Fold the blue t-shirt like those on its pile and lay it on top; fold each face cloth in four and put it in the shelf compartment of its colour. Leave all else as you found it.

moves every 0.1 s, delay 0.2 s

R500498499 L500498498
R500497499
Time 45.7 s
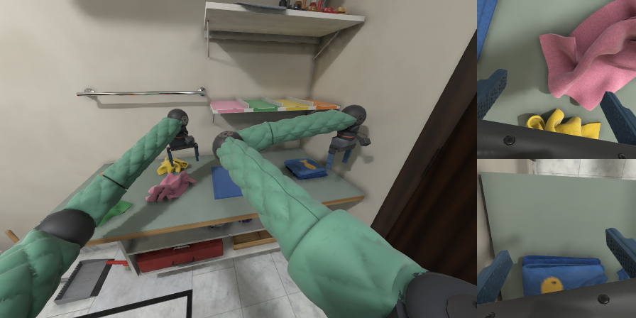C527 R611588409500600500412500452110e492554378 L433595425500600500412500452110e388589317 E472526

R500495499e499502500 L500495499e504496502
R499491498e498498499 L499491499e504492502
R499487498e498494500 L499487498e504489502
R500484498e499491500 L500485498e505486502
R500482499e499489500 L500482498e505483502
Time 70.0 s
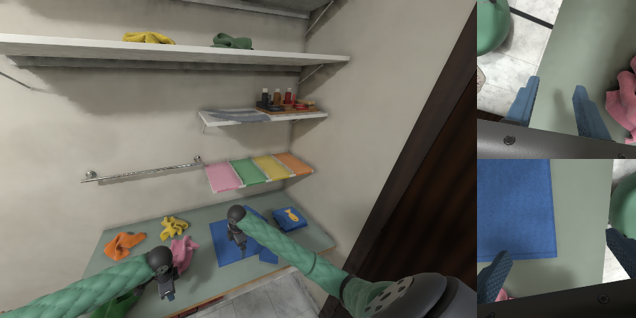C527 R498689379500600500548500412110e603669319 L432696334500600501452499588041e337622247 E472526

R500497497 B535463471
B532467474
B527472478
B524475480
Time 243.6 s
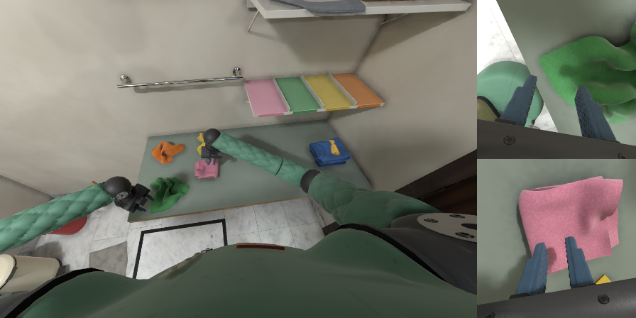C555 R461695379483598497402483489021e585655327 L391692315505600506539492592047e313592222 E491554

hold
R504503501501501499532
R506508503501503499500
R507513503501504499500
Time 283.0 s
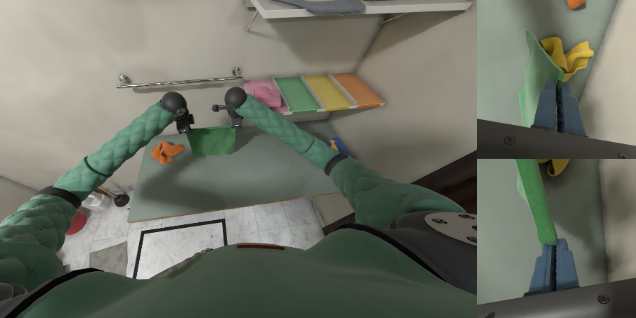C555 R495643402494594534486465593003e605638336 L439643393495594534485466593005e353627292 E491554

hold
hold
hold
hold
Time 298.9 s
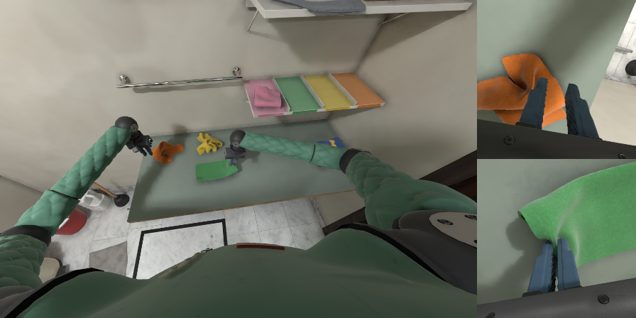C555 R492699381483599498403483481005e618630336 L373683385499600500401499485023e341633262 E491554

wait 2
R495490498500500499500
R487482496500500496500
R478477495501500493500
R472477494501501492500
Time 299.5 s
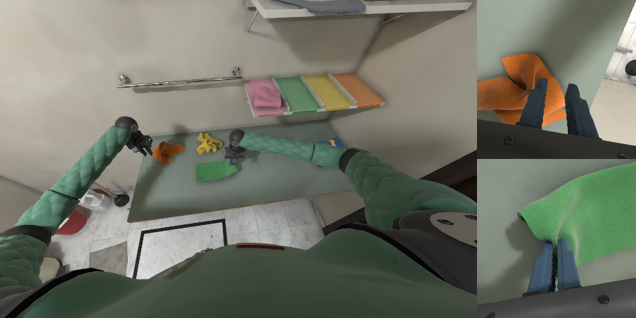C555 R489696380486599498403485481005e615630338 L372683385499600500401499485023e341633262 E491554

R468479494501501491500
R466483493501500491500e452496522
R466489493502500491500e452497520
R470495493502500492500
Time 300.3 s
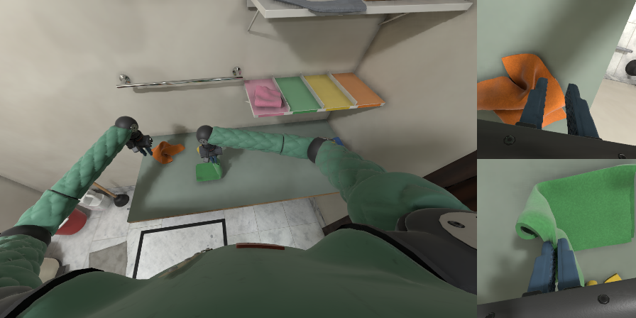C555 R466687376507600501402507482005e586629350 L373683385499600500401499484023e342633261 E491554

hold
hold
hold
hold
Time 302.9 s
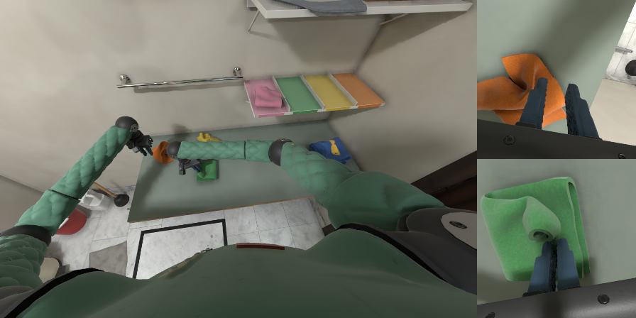C555 R444704372534594505408534482004e549632350 L374683385499600500401499484023e342633262 E491554

R501499499500500500519 L501498499
hold
hold
hold
R501498499
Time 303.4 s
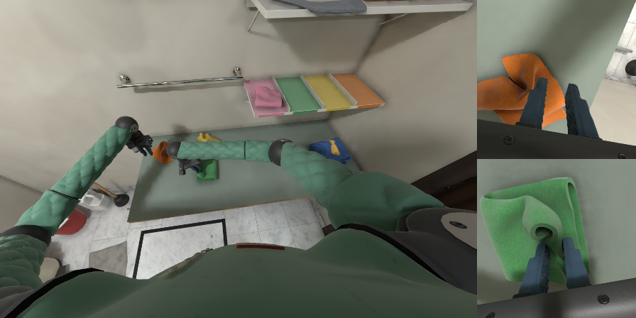C555 R444705372534594505408534482023e549632350 L373683385499600500401499485023e342633262 E491554

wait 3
R494494498501502500500
R488488497501503501500
R484479495500502507500
R487472496499501513500e508497504
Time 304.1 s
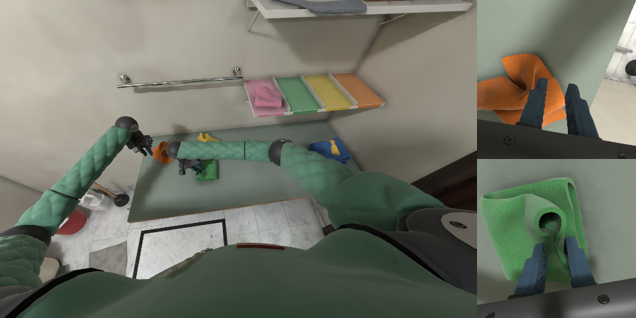C555 R442703372534594505407534484023e547632350 L373683385499600500401499485023e342633262 E491554

R501470499498500516500
R515473501497500517500
R525484503497500516500
R527494503498500514500
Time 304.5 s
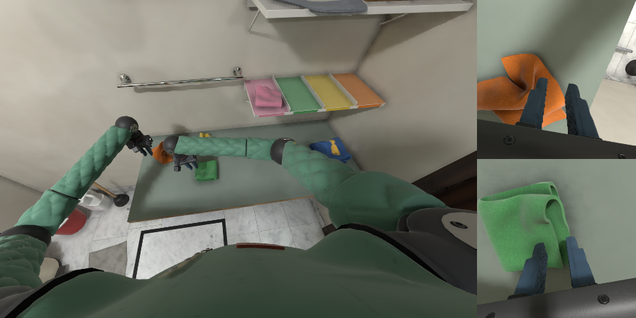C555 R440693371517599503403517485023e559632351 L374683385499600500401500484023e343633262 E491554

R529500505498500512500
R530503505498500511500
R530506505498500511500e541504489
R529507505498500510500
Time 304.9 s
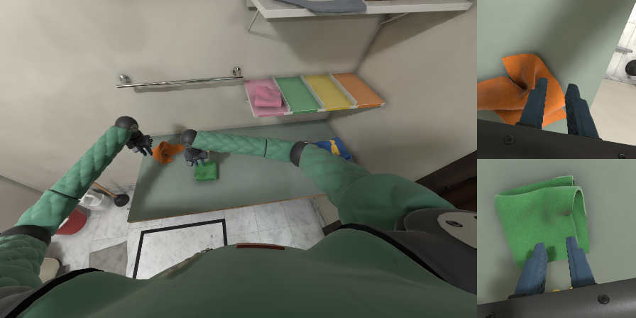C555 R450690373497600500401497484023e578635347 L373683385499600500401499485023e342633261 E491554

R524507503499500508500
R519506502499500506500
R510503501
hold
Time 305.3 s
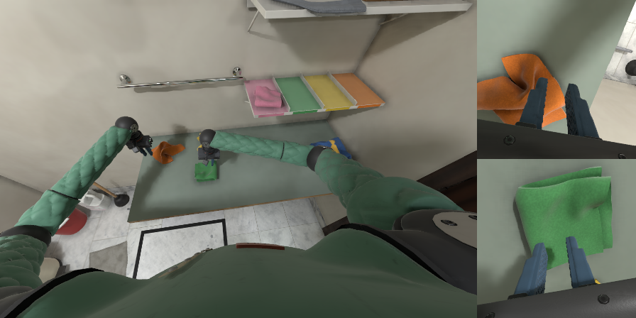C555 R460694375484599497402484485023e592637343 L373683385499600500401499485023e342633261 E491554

hold
hold
R503503501501502500530
R504508502501503499500
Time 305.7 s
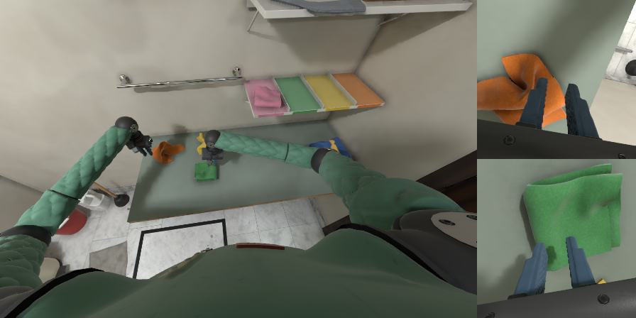C555 R462695376483598497403483485023e593637342 L373683385499600500401500485023e342633261 E491554

R505513502500504499500
R503515501500504499500
R503518501
R501517500
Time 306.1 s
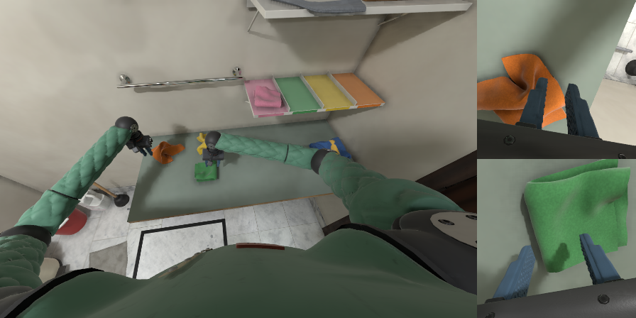C555 R463699377484599498402484489053e593639341 L373683385499600500401499485023e342633262 E491554

R501516500
R501514500
R501511499e494502500
R501508498
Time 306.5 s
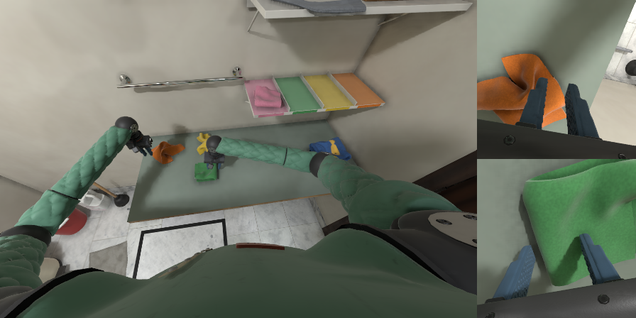C555 R463707377485599498402484490053e592641339 L373683385499600500401499485023e342633261 E491554

R501504499
hold
hold
R499501498500500499460
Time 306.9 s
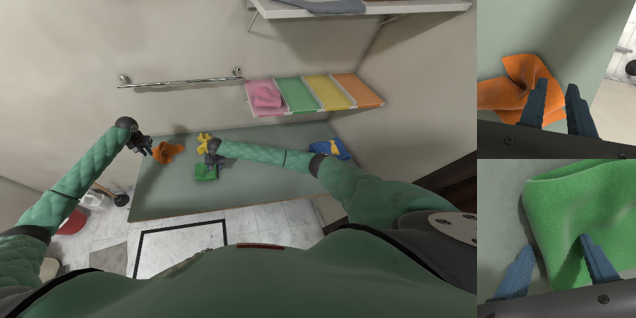C555 R463709377484599499402484490053e592641339 L373683385499600500401499485023e342633262 E491554

R497501498500500499460
R496501498500500500460
R500501499500500499490
R501502499500500499492
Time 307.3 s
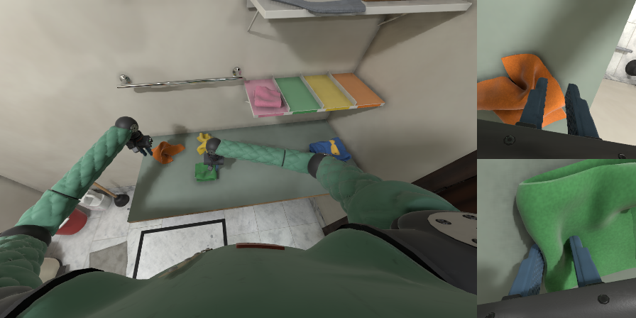C555 R462709377484599499402484490017e591641339 L373683385499600500401500485023e342633262 E491554

R500502499500500499492
R500501498500500500492
R500501498500500500493
R501501498500500500493
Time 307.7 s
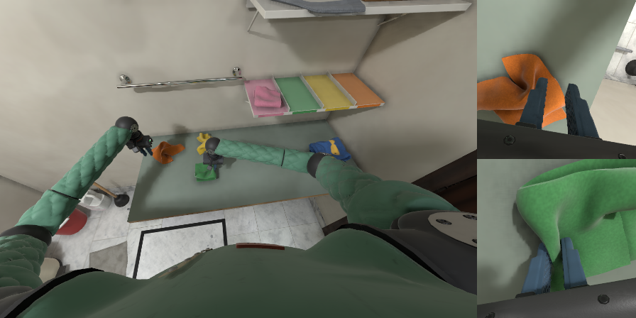C555 R461708377484599499402484490013e590641340 L373683385499600500401499485023e342633262 E491554

R501500498499500500494
R501497497499500500494
R500495497500500500494
hold
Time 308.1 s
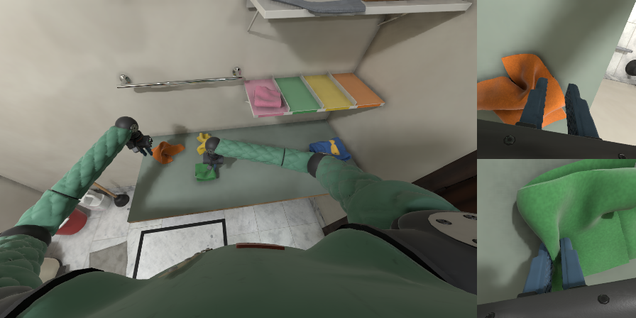C555 R461707377485599499402484490010e590641340 L373683385499600500401499484023e342633262 E491554

hold
hold
Re495506497
Re492516487
Re489525478
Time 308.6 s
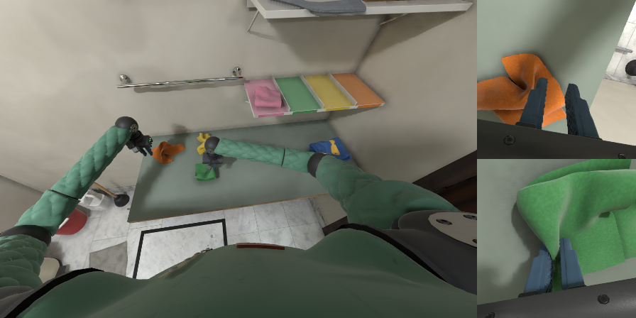C555 R461706377485599499402485490010e590641339 L373683385499600500401499484023e342633262 E491554

Re486527474
Re485527474
Re483526474
Re482526473
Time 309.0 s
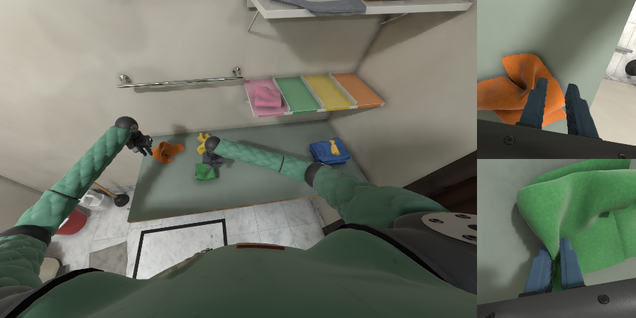C555 R461706377484599499402484490010e587652329 L373683385499600500401499484023e342633262 E491554

Re480524473
R502500499e479523473
Re481517479
hold
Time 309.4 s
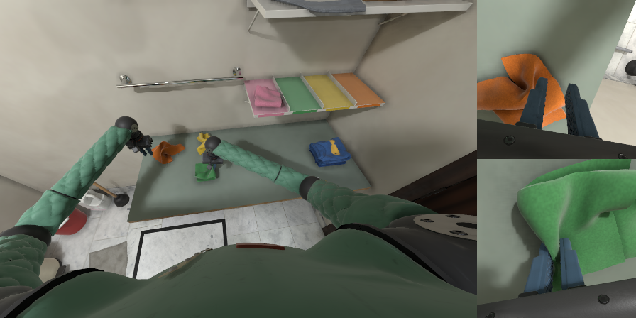C555 R461706377484599499402484490010e583659321 L373683385499600500401499484023e342633262 E491554

hold
hold
hold
R499489499502501500500
R496476498504501500500
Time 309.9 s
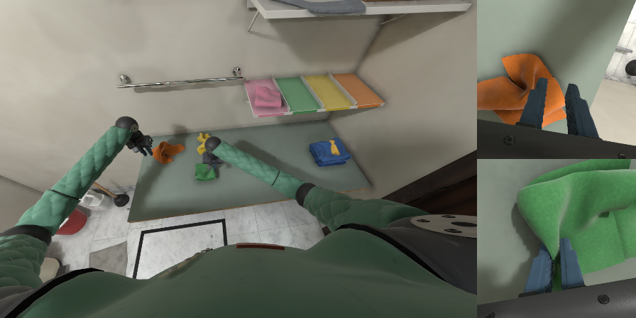C555 R461706377484599499402484490010e579664315 L373683385499600500401499485023e342633262 E491554

R494465498506501500500
R495460498508502500500
R497458498510505502500
R499460498510509503500
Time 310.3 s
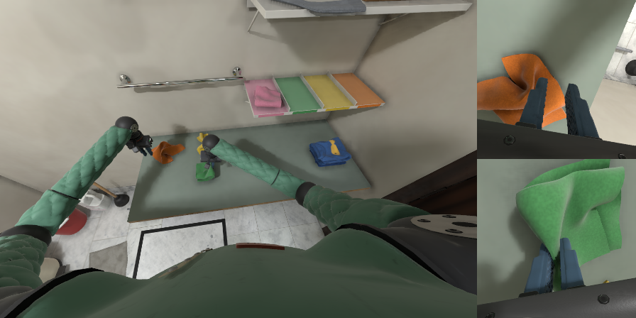C555 R459696376485599506402485490009e579663317 L373683385499600500401499485023e342633262 E491554

R500461498510511504500
R500462499511511505500
R501463500511512506500e499501500
R502464501510512506500
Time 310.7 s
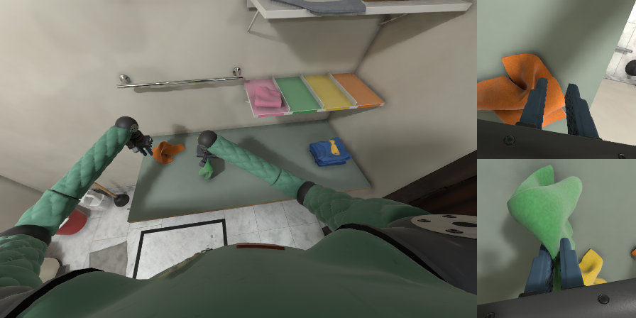C555 R458682376483597520402483499009e579663316 L373683385499600500401499484023e342633262 E491554

R504466502509511507500
R507467503508511508500
R510467503509512508500
R511467504509512508500
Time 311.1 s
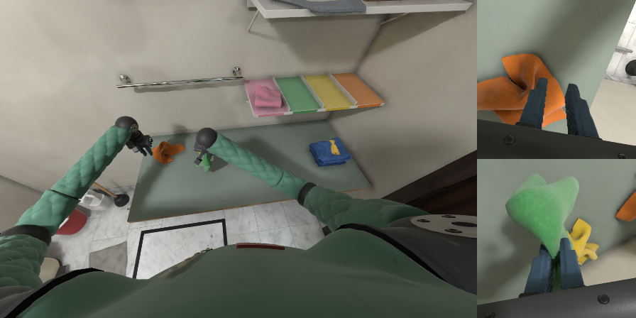C555 R459666377479590538405472513009e581664314 L373683385499600500401499484023e342633262 E491554

R513469505509512509500e504501496
R515469506508512509500
R518469506508511509500
R519468505509511508500
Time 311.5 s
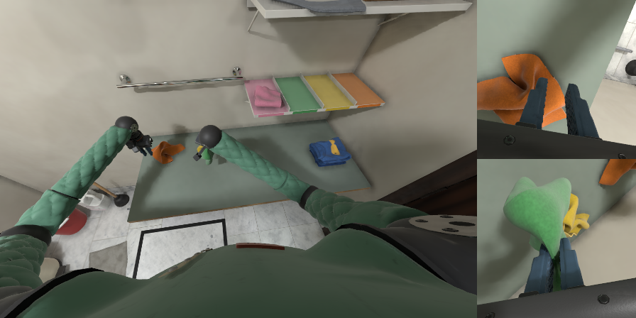C555 R463654379476583551411461523009e582665312 L373683385499600500401499484023e342633262 E491554

R521467505509512508500
R521467505509512508500e504501497
R521465506509512509500e504500499
R520464506509512509500e501500500
